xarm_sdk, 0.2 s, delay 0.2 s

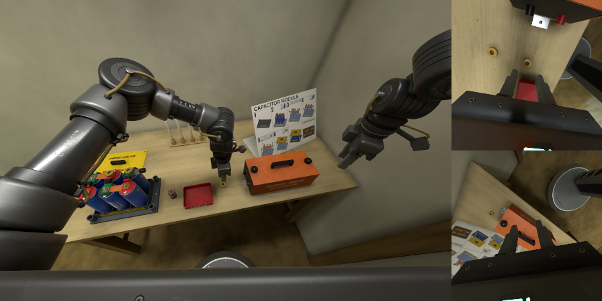R 406 -369 299, 0 0 -100, -87 49 0, 37. L 477 9 102, 0 0 -100, -99 -17 0, 38. Base. Camera 128 -1 674, 65 -1 -76, -1 -100 0
right.set_servo_cartesian([406.0, -369.4, 298.8, -180.0, -0.1, -119.5])
right.set_gripper_position(282)
left.set_servo_cartesian([476.6, 8.7, 101.8, 179.9, 0.2, -80.3])
left.set_gripper_position(295)
base.move(0.0, 0.0, 0.0)

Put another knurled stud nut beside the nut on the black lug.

right.set_servo_cartesian([405.4, -369.6, 298.8, -180.0, -0.1, -119.5])
left.set_servo_cartesian([476.9, 8.4, 67.5, 180.1, 0.2, -80.3])
